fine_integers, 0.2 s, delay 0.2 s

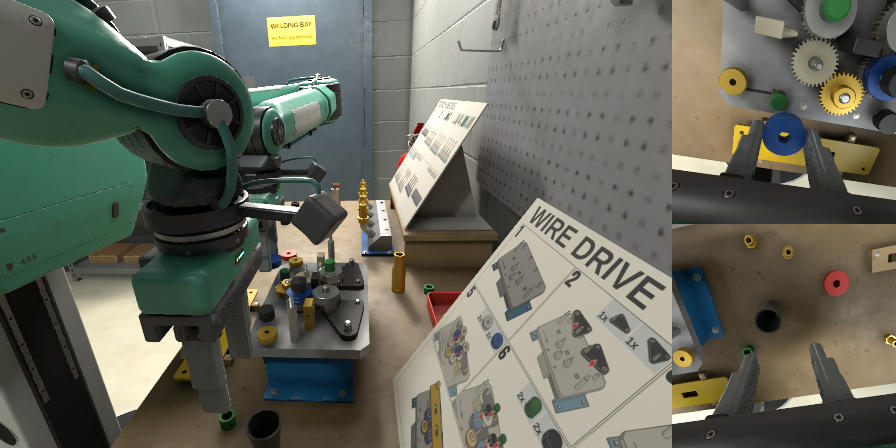R 534 -188 163, 0 0 -100, 21 -98 0, 48. L 428 91 121, 0 0 -100, 21 -98 0, 38. Base. Camera 693 -382 379, -27 90 -36, 96 27 -4
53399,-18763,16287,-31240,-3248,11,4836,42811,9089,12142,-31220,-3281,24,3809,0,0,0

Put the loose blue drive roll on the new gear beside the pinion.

53416,-18779,16279,-31239,-3251,14,4836,49073,8824,14054,-31214,-3277,-43,0,19,-19,-1
